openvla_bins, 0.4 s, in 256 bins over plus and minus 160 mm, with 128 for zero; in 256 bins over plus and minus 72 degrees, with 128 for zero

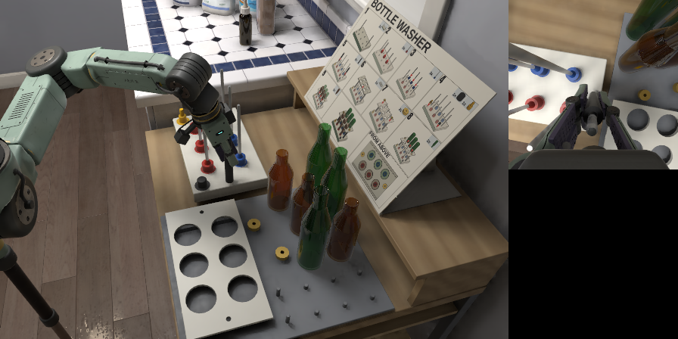R -57 -32 977, 27 58 77, 45 63 -63, 18. Base. Camera 1582, 1 -71 -70

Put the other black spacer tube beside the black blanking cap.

128 128 128 128 128 128 86 128 128 128
